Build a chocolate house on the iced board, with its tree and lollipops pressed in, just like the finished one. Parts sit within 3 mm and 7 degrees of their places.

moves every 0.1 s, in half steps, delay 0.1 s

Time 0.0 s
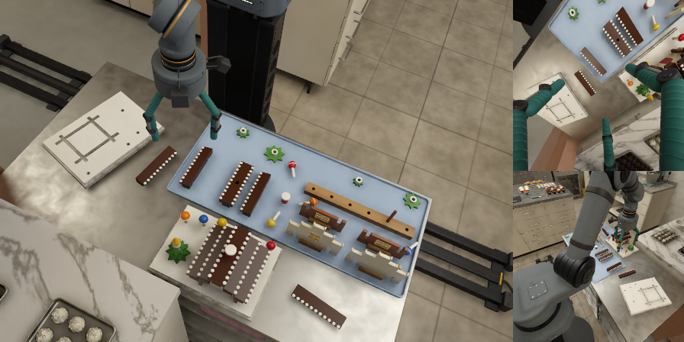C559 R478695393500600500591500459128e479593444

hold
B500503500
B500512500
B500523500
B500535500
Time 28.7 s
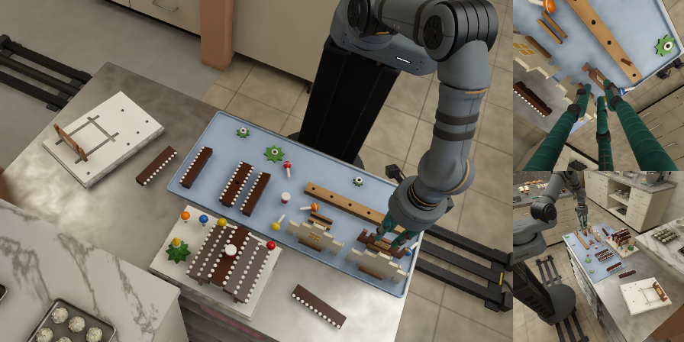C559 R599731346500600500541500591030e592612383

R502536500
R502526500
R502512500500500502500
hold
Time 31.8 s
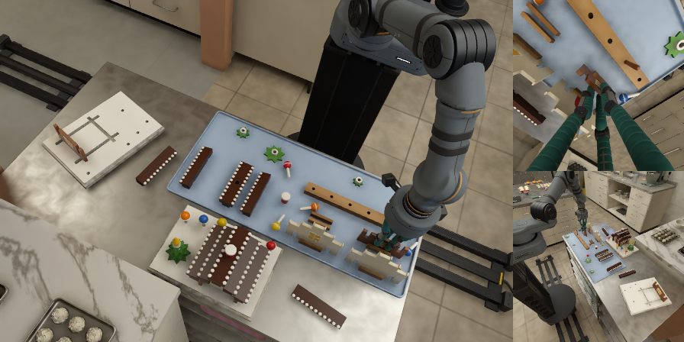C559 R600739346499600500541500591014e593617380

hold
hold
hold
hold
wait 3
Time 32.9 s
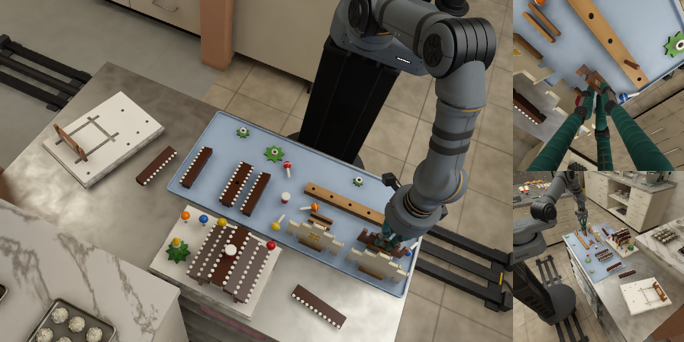C559 R600737346499600500541501591014e593617380

R500444502
R500438502
R500440500
R500454500
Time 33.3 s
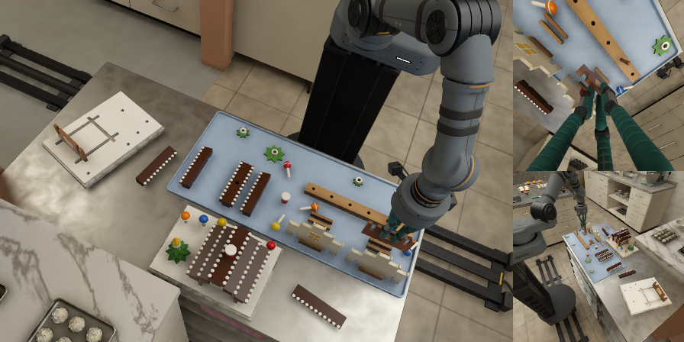C559 R600726346499600499541501591014e592609385

R500472500
R500488500
hold
hold
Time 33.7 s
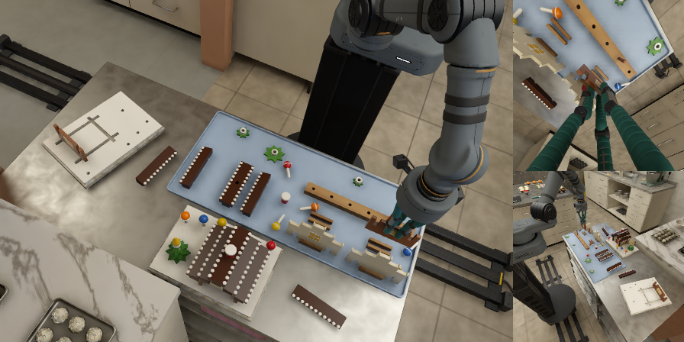C559 R600720346499600500541500591014e592605388

hold
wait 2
B500499500
B499493500
B499484500
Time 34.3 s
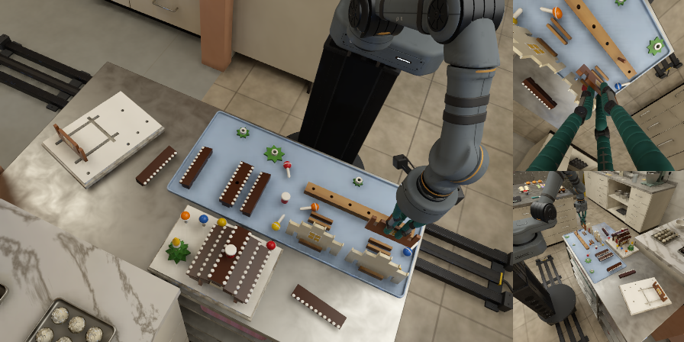C559 R600720346499600500541500591014e592605388

B500474500
R494498501 B500465500
B500457501
B500450501
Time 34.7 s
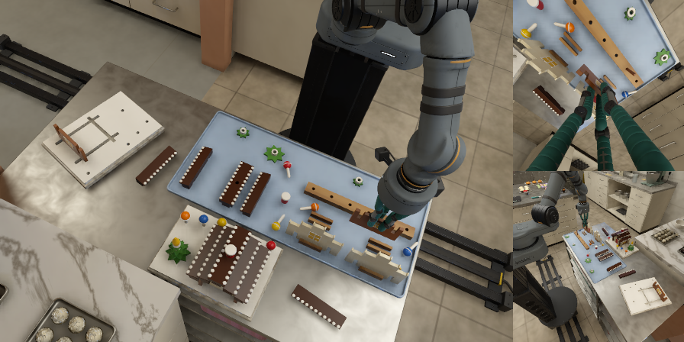C559 R586720352499600500541500591014e578605394

B499444501
B499439500
B500435500
B499433501
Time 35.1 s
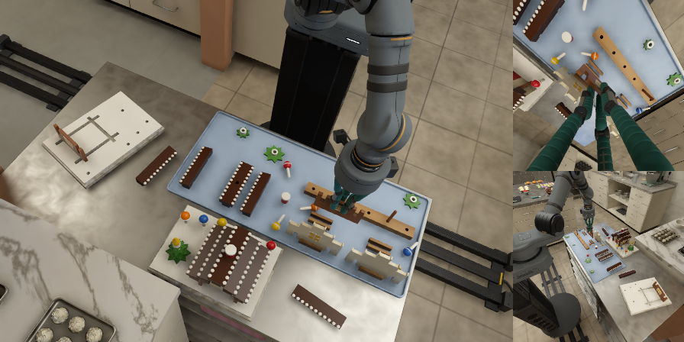C559 R563720363499600500541501591014e554605405

B499431501
B500431501
B499431501
B499434501
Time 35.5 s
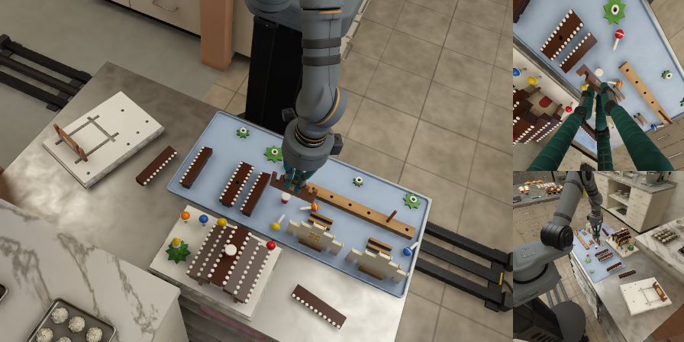C559 R536720376499600500541500591014e527605417

B499438500
B499443500
B500449501
B500456501
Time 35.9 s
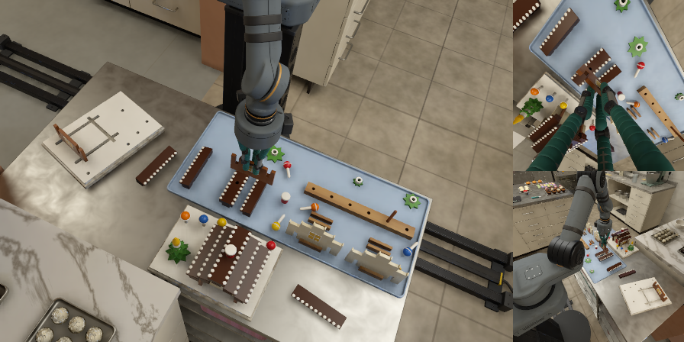C559 R513720386499600500540501591014e505605427

B499463500
B499472500
B500481500
B500491500
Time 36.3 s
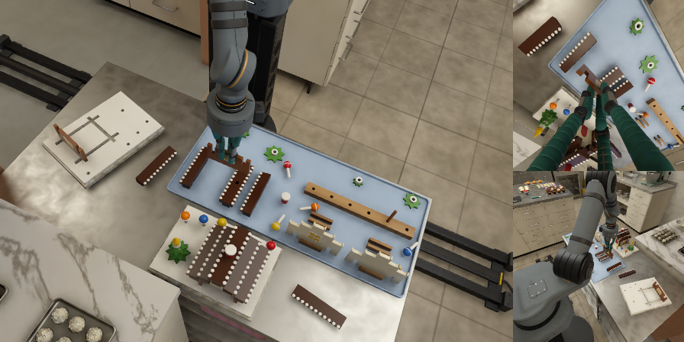C559 R502720392499600500540501591014e494605432

hold
hold
hold
hold
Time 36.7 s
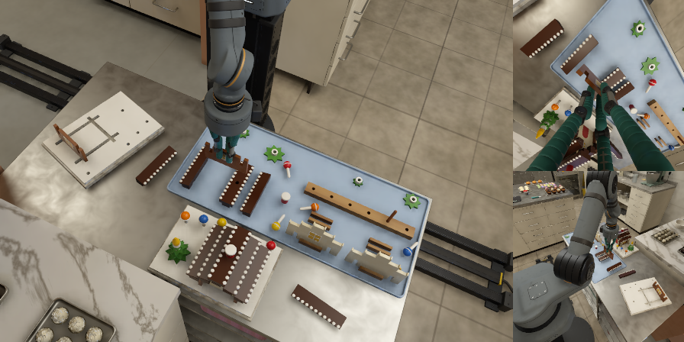C559 R501720392499600500540501592014e493605433

hold
R489500504
R478498508500502500500
R456498516500504500500
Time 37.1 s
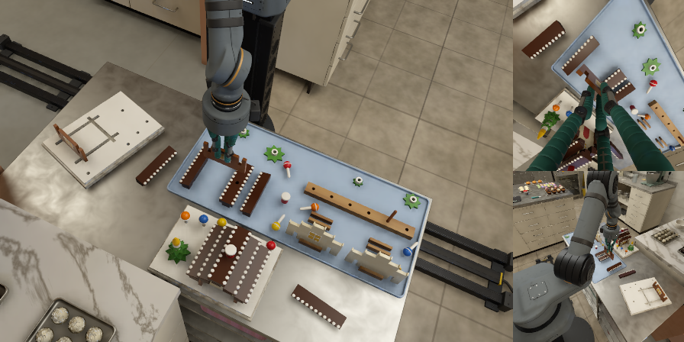C559 R499720392499600500541501591014e492605433

R436500525500506500500
R419500530500508500500
R413498533502510500500
R409498532502510500500
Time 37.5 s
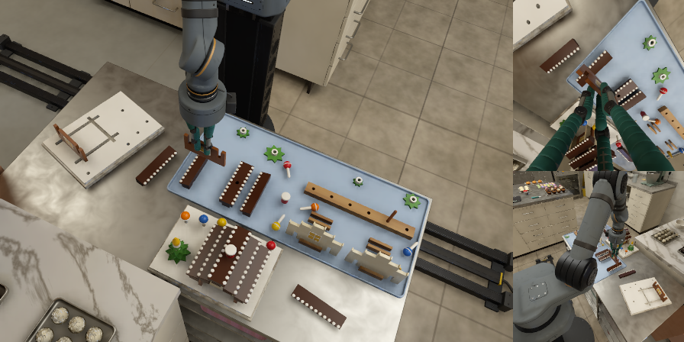C559 R485720398499600499545501589014e483602436

R407500530500510500500
R407502532500508500500
R408504536502508500500
R408504536502510500500
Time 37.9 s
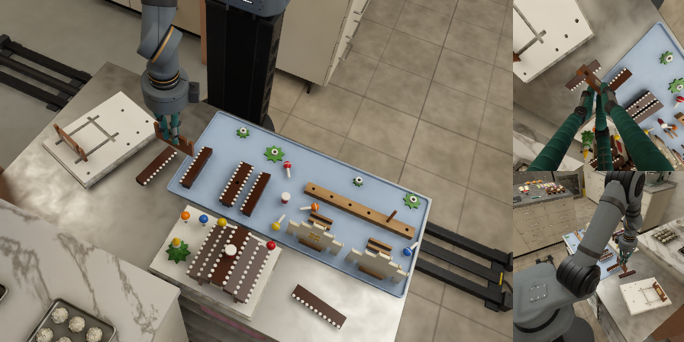C559 R462721406500600500552500586014e466600442

R408502534500510502500
R408498534500508502500
R408496534500508500500
R408496534502510500500
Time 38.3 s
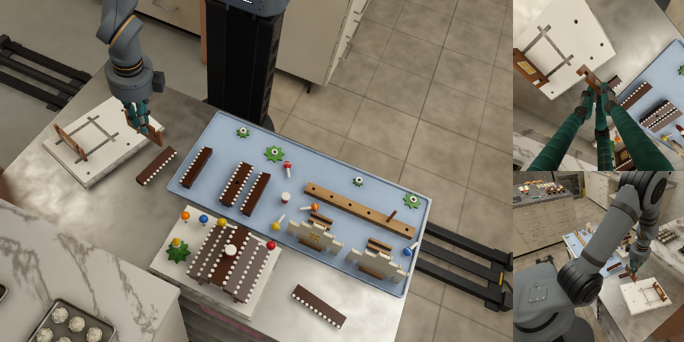C559 R445721412499600500557500582014e456600446

R408498536502510500500
R408500534500510502500
R411500531500508502500
R420510528500508500500
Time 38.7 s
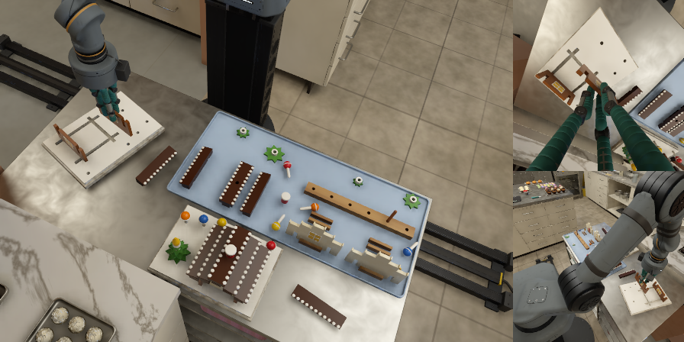C559 R425720420499600500563500578014e443600452

R433524522500506500500
R457542513500504502500
R481554503
R494546499500502502500
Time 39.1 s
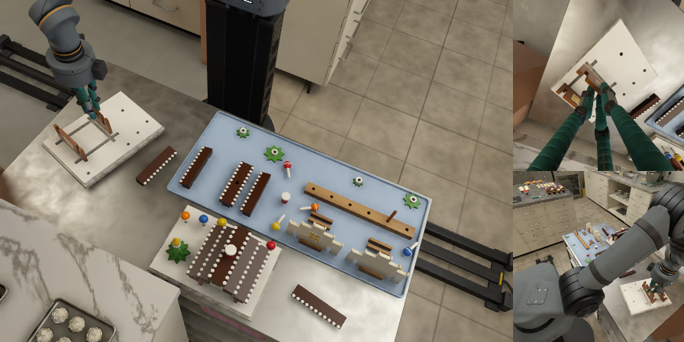C559 R413729424500600501566500576014e432607453

R500530500
R500512500
hold
hold
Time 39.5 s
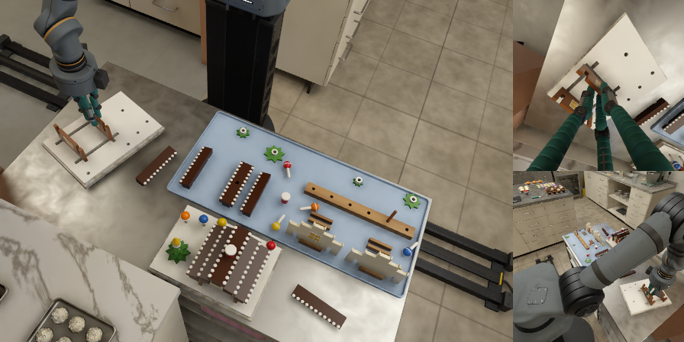C559 R412733424499600501566500575014e431610451

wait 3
R504502501
R506502501
R508502501500500498500
R506502501
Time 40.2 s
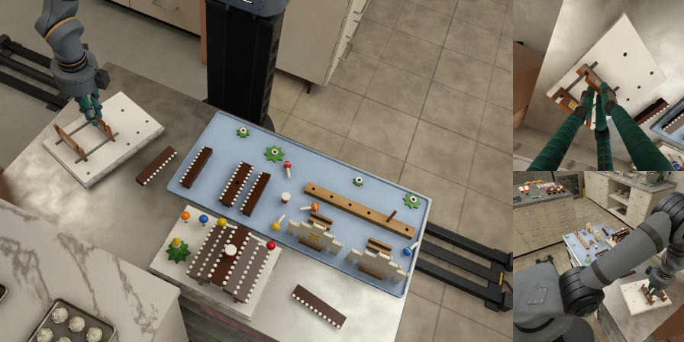C559 R413733424499600501566500575014e431610451

hold
hold
hold
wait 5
R500500498498500500500
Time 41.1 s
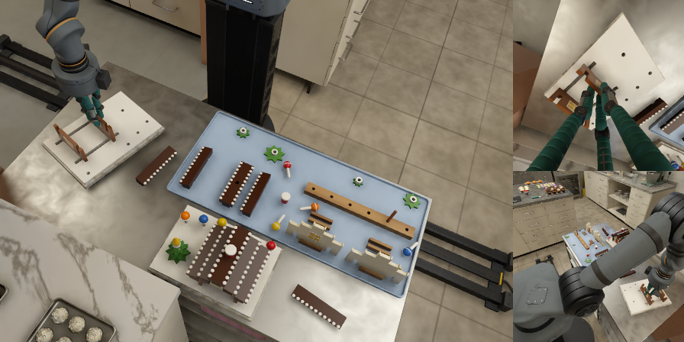C559 R414733424500600501566499575014e431610451

R500502498
hold
R498502500
R498504500
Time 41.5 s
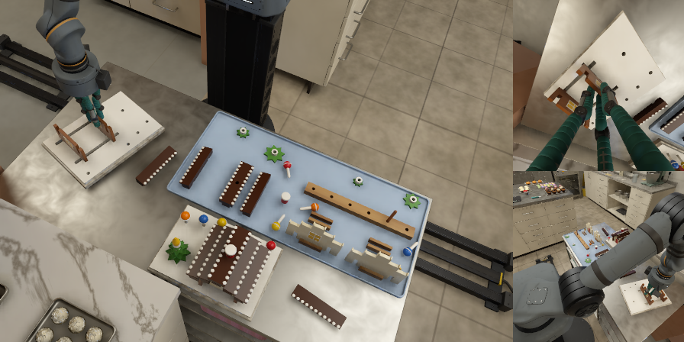C559 R414734424500600500566500575014e431610451

R500504500
R500504500
R502506500
hold
